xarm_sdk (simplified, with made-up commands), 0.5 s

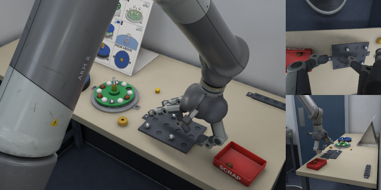R 567 -44 60, 2 17 -99, 8 98 17, 27, tips 0 -27 158, 30 124 157, 0 24 160, -30 123 159. Camera -36 -309 701, 64 46 -61, 58 -81 0
arm.set_servo_cartesian([567.2, -43.9, 59.7, 170.1, 0.1, 175.2])
arm.set_gripper_position(153)
arm.move_thumb(0.0, -26.6, 157.8)
arm.move_index(30.3, 124.3, 157.0)
arm.move_middle(0.0, 24.1, 160.4)
arm.move_ring(-30.3, 122.5, 159.0)

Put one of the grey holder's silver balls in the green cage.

arm.set_servo_cartesian([567.7, 25.4, 47.2, 169.8, -0.3, 177.6])
arm.set_gripper_position(154)
arm.move_thumb(0.0, -26.5, 157.9)
arm.move_index(30.3, 124.0, 157.3)
arm.move_middle(0.0, 24.3, 160.3)
arm.move_ring(-30.3, 125.4, 156.2)
